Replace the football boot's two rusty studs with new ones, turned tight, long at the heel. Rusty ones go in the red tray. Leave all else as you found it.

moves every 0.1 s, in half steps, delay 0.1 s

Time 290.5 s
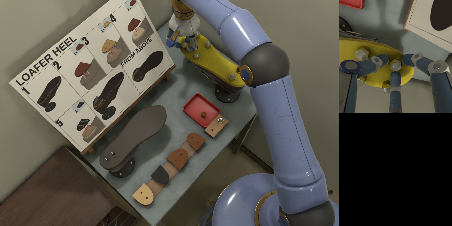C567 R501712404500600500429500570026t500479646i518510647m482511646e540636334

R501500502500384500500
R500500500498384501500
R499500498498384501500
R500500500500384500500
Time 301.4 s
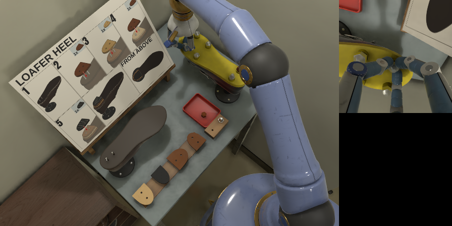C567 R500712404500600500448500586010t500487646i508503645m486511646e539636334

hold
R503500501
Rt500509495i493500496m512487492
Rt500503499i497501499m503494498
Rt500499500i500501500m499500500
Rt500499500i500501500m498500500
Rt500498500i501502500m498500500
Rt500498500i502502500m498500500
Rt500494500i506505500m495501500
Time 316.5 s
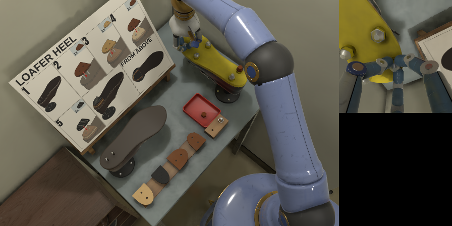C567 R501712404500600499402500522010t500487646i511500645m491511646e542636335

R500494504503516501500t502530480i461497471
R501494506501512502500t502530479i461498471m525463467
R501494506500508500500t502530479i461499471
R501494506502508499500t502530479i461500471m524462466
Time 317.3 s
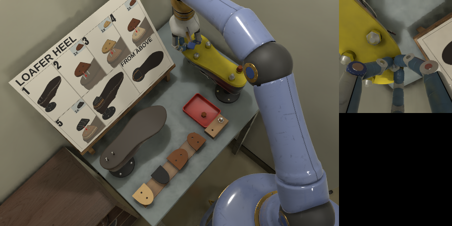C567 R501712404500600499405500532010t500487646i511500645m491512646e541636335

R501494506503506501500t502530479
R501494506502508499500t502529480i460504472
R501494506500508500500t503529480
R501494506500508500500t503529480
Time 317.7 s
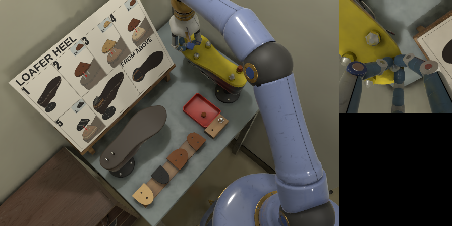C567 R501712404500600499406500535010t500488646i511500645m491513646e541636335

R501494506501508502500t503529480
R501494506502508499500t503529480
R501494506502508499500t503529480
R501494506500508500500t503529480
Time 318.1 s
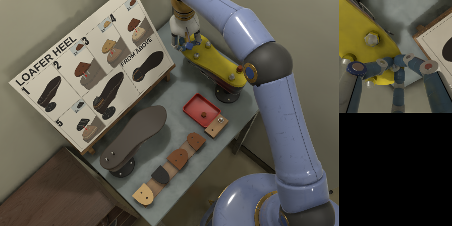C567 R501712404500600500408500539010t500488646i511499645m492513646e541636335

R501494506501508502500t503529480
R501494506503508501500t503529480i459505471
R501494506502508499500t503529480
R501494506500512500500t503529480
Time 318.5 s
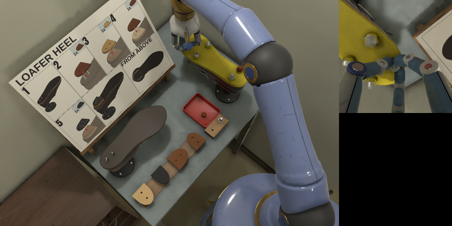C567 R501712404500600500409500542010t500488646i511499645m492513646e541636335

R500494504500514500500t503529480m523458465
Rt503529480
Rt503529480
R501494506501504502500t503529480i459505471
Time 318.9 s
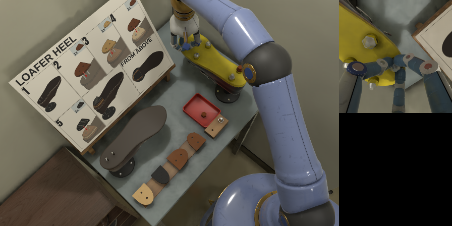C567 R501712404500600499411500546010t500488646i511499645m492514646e541636335

Rt503529480
Rt503529480
R500500500500500500500t503529480
Rt503529480
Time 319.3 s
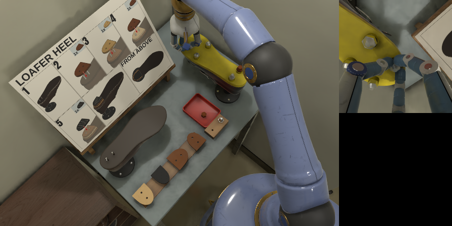C567 R501712404499600500411500546010t500488645i511499645m492514646e541635334

Rt503529480
Rt503528480
R500500500500500500500t503528480
Rt504528480
Rt504528480i459504471
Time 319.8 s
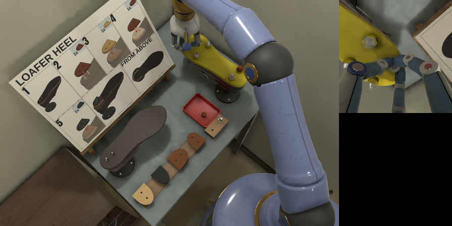C567 R501712404499600500411499545010t500488645i511499645m492514646e541635334

Rt504528480
Rt503527481i460503471m523459466
Rt502514492i477500487m516475484
Rt500499500i500500501m501500500
Ri501501500m499501500
Rt500499500i501502500m498501500
Rt500499500i501503500m498500500
Rt500497500i502503500m497500500
Rt500492500i507509501m492500500
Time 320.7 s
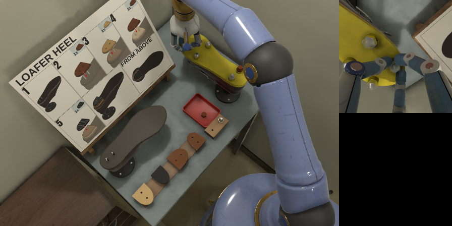C567 R501712404499600500411500546015t500485646i513499645m491516646e541635334

Rt500492500i507510501m490497500
Rt500495500i505508501m492496500
Rt500499501i502504501m496496501
Ri500502501
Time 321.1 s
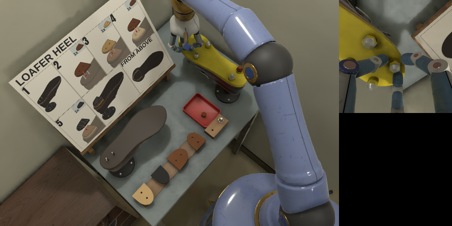C567 R501712404499600500411500546028t500478646i519509646m482514646e541635334

hold
hold
hold
R502484503500502500500
R503470505500506500500
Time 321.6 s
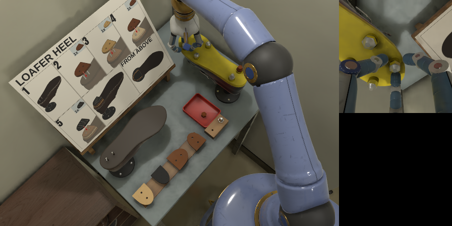C567 R501712404499600500411500546028t500478647i519511647m481512647e541635334

R504460502
R508460498
R518462491502502499500
R530468484502508499500
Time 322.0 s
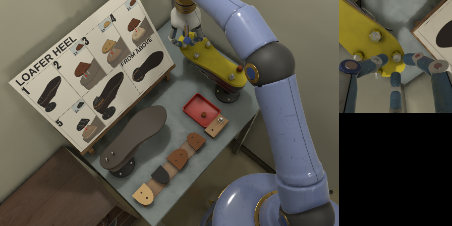C567 R502704404499600500412499548028t500478647i519511647m481512647e541634333

R540478478500516500500
R549488473497524499500
R554496469499528498500
R556500468500528500500
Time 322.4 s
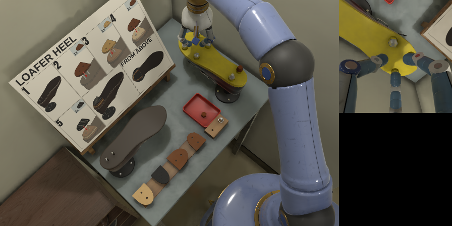C567 R511700399500600500420500559028t500478647i519511647m481512647e547625328

R556500466500528500500
R556500466499528498500
R557498463499528498500
R557498463500528500500
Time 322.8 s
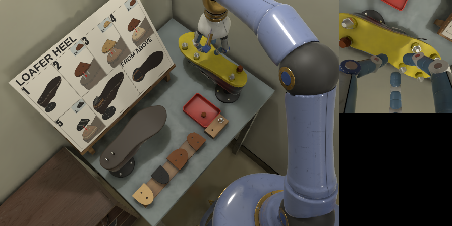C567 R524700391500600501435499576028t500478647i519511647m481512647e553615318

R555498464500528500500
R553498468497528499500
R548498471497528499500
R544498473499528498500
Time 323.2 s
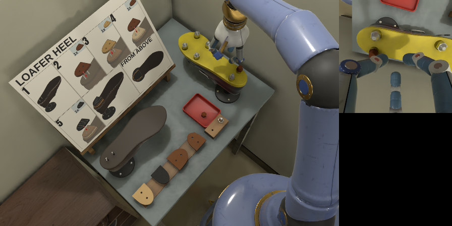C567 R534700385500600501450499587028t500478647i519511647m481512647e557610312

R541500475499528498500
R534506479500524500500
R522516486500516500500
R512520493
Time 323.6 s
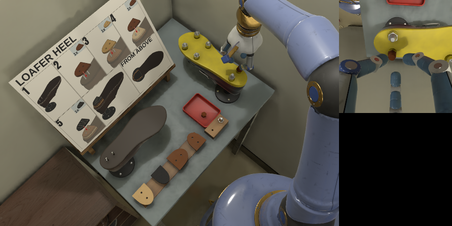C567 R542701380500600501467499594028t500478647i519511647m481512647e559607306

R503516498
hold
hold
hold
R501500502500508500500t500503499i496498499m503498499
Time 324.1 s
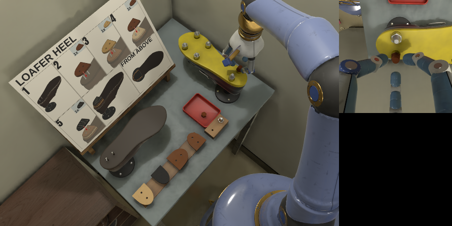C567 R543703379501600501468499595028t500478647i519511647m481512647e559607307

R501500502500522500500t500509497i489494495m511493495
R501500502500534500500t500503499i496498498m504497498
R500500500500538500500t500508497i490494495m510494495
R500500500500538500500t500496502i504503503m496502503
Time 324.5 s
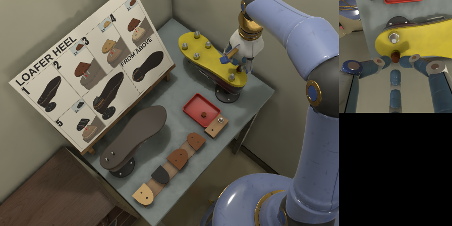C567 R543703380501600501485499599014t500484645i513507644m487507644e558607307

R501500502500538500500
R501502502500538500500t500495502m494504503
R503502501500538500500m497502501
R504502502500540500500
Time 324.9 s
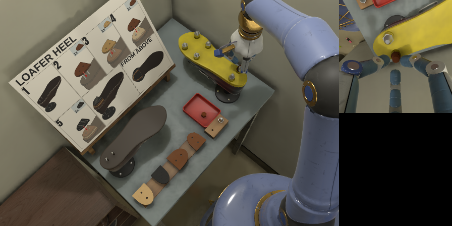C567 R543704380501600500509499600021t500481647i515509647m484509647e557607307

R501502502500538500500i501500500
R501502502500538500500
R503502501500538500500
R503502501500538500500
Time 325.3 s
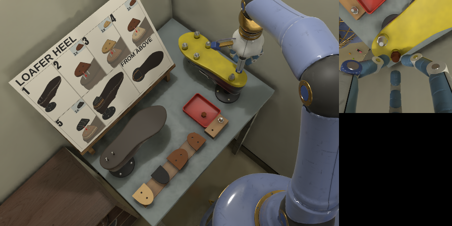C567 R544704380501600500536500593022t500481646i517510647m483510647e556608307

R501502502500538500500
R501502502500538500500
R500502500500538500500
R499504498500538500500
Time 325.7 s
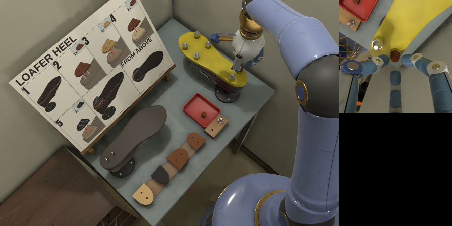C567 R544705380501600500563500577023t500481646i517510647m483510647e555608307

R500504500500538500500
R500504500500540500500
R500504500500540500500
R500504500500538500500
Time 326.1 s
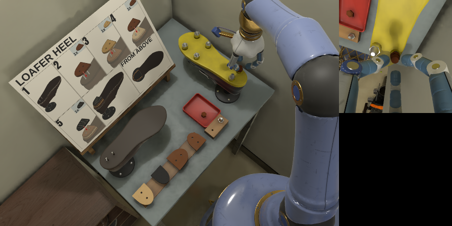C567 R544705380501600499580500559023t500481646i517510647m483510647e553608308

R501504502500538500500e501500502
R501502502500538500500
R500502500500538500500
R497504499502536499500
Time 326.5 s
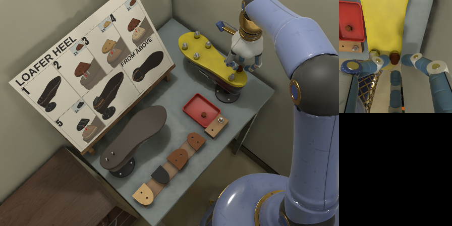C567 R544706380500600499595500531023t500481646i517510647m483510647e553608308

R500504500502536499500
R502504499500538500500
R500504500500538500500
R500506500500538500500
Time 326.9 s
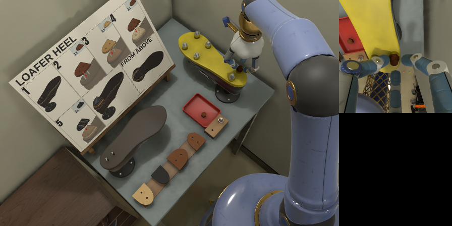C567 R544707380500600499600500508023t500481646i517510647m483510647e551609308

R499506498500538500500
R501504497500540500500
R500504500500538500500
R500504500500538500500
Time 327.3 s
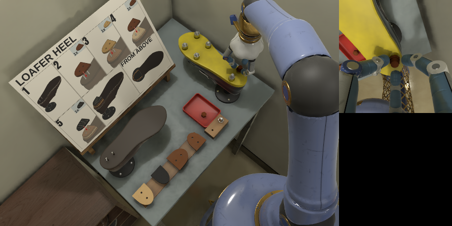C567 R544708380500600499597500476023t500481646i517510647m483510647e549609308

R500504500500538500500
R500504500500538500500
R500504500502538499500
R500504500502530499500
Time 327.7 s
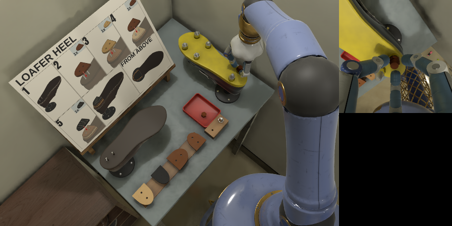C567 R544709380500600499587500451023t500481646i517510647m483510647e548610308

hold
hold
R500500500500500500500
hold
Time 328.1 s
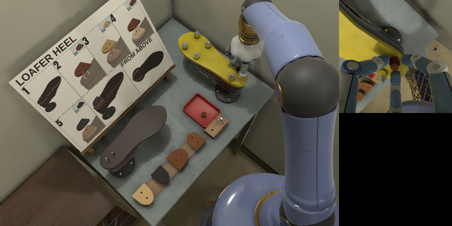C567 R544710380500600500582500442023t500481646i517510647m483510647e547610308

Rt500505500i495497500m504497500
R497500499
R495500499t500505500i495497500m505497500
Rt500505500i495497500m505497500
R500500500500494500500t500505500i499499499m505498500
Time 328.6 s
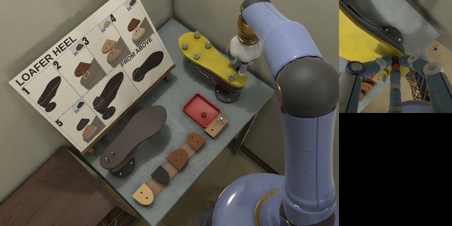C567 R543710380500600500582500442013t500486647i513507648m488507647e547610308

R500500500500482500500t500503498i493496496m505497497
R500502500500470500500t500505497i491495495m508496495
R500502500498458501500
R500500500498436501500t500506497i491494495m508496495
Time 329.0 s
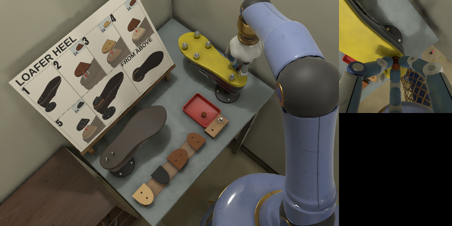C567 R543710380500600499591500459010t500487646i512508647m488506646e548609308

R500500500500408500500i491493495m509496495
R500500500501390502500t500507496i491491494m511497494
R500500500500384500500t500508496i491489494m513498494
R500500500500384500500t500508496i491486493m515499494
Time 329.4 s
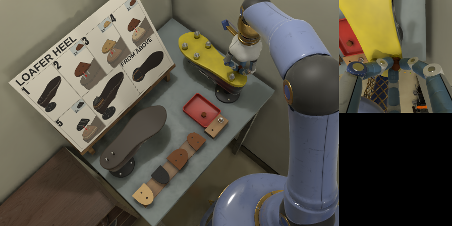C567 R543710380500600500598500521010t500488646i509510646m487502646e551609309

R500500500500384500500t500509495i492484492m516501493e526500505
R500502500498384501500t500510495i493481492m518503493
R499502503498384501500t500511495i493478491m519506492
R498502501498384501500i489483491m517500492
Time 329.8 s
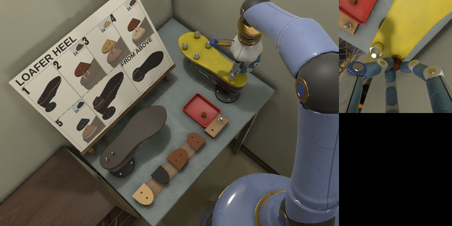C567 R544710380501600500541500591010t500489645i504514645m488496644e556609310

R498500501500382500500t500512494i490482491m518502491
R499500503500384500500i490482490m519502491
R499500503498382501500t500512493i491481490m519502491
R500498504498390501500
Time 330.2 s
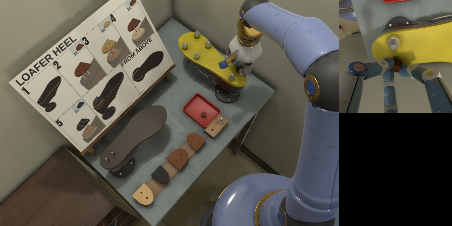C567 R544711380501600500460500592009t500490645i497514642m490492642e560609310

R499498503500402500500t500515492i492479490m520502490
R499496503501430502500t500516491i493479490m521501489
R498496504501466502500t500517491i493480490m522501489
Ri495481491m523500488
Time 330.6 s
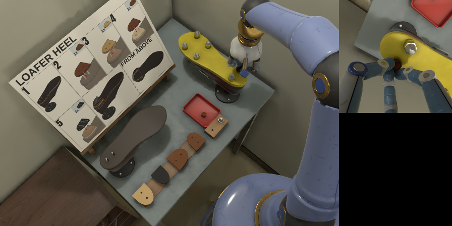C567 R544710380500600500421500562009t500490645i491511639m491492642e562609311

Rt500518490i495481490m524500487
Rt500519489i495481490m525500486
R500500500500500500500
hold
Rt500519489m525499485
hold
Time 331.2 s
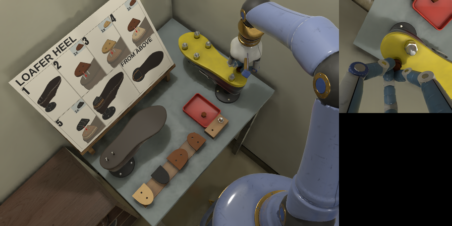C567 R544710380500600499420501560009t500491645i489511638m491492643e563609311

R500500500500500500500
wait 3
Ri494484491m522495485
Rt500511493i500488496m516499491
Rt500498499i513496504m502507499
Rt500490501i524503508m492512503
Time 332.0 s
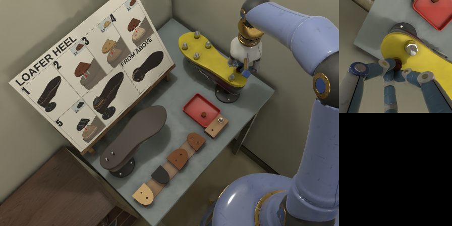C567 R544710379500600499420501560009t500491645i488511637m490492643e563609311

Rt500490502i528504510m491513504
Ri529504509m492511504
Rt500497501i527501508m497512503
Ri512496502m499505501
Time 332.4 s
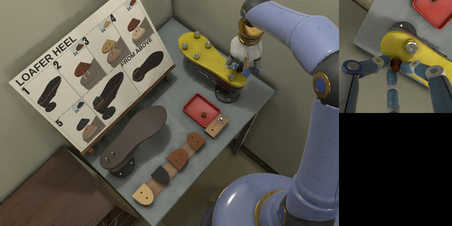C567 R544710380500600499420501560020t500481646i511514646m482503646e563609311

R500498500500504500500i500496500m501505501
R498496504500518500500i496495499m501503500
R498494504500528500500i495495499m501501500
R498494504500522500500i497498499
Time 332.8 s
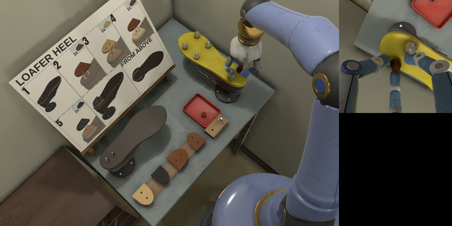C567 R543710380500600499425500567025t500480647i519511647m482511647e562609311

hold
hold
hold
R501500502502502499500
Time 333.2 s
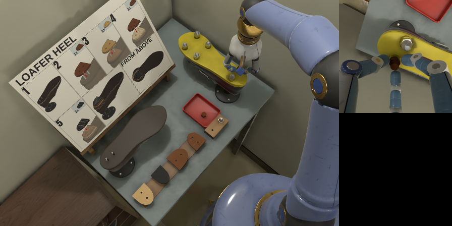C567 R543709380500600499430500571023t500480647i517509646m482510647e562609311

R501500502502516499500
R500500500500530500500
R500502500500536500500
R500502500500536500500
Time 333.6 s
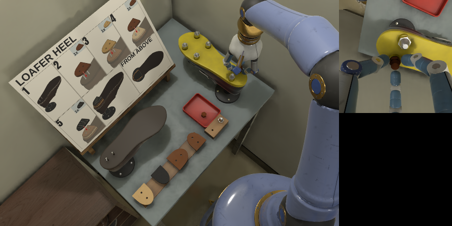C567 R543709380500600500441500581023t500480647i517509646m482510647e561609310

R502502499500536500500
R502502499500536500500
R500504500500536500500
R501504502500538500500
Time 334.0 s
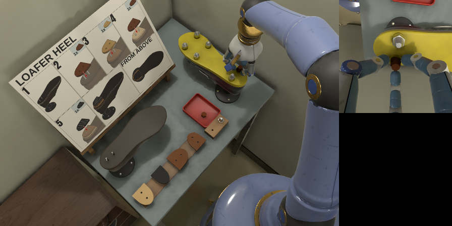C567 R544710380500600500467500594023t500480647i517509646m482510647e559609310

R501504502500538500500
R500504500500536500500
R500504500500536500500
R500504500500536500500
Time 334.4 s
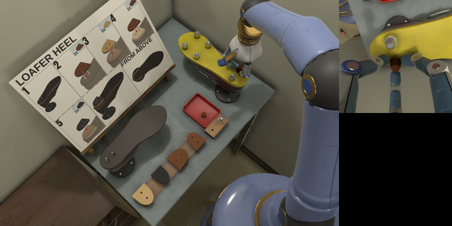C567 R544711380500600500493500600023t500480647i517509646m482510647e558609311

R500504500500536500500
R502502499500536500500
R500500500500536500500
R501500502500532500500
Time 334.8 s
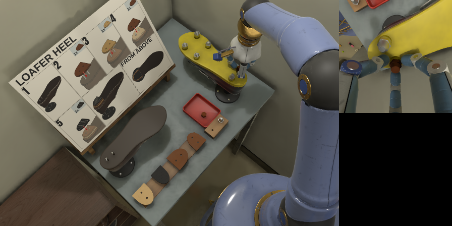C567 R544712380500600499520501598023t500480647i517509646m482510647e557610311

R501500502500520500500
hold
hold
hold
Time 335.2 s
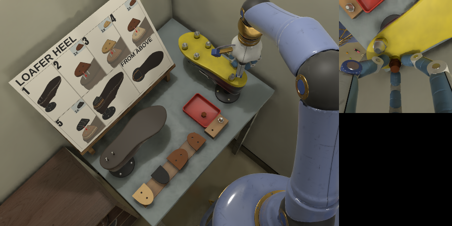C567 R544712380500600499528501596023t500480647i517509646m482510647e556610311

R499500498t500504500i497499500m504498500
Rt500505500i496498500m505497500
R499500498t500505500i496498500m505497500
Rt500501500i496498500m505497500
Rt500502499i498499499m503498498
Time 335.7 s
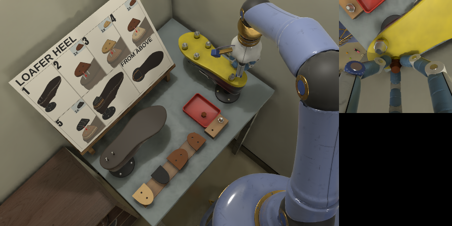C567 R544712380500600499528500596017t500484647i514509647m486508648e556610311

Rt500514493i483490490m518490489
R500500500500498500500t500526485i471483477m530483476
R499500498500488500500t500531479i464479468m536479467
R499500498500478500500i466479469m535480468
R500498500500472500500t500529480i467477469m535482469
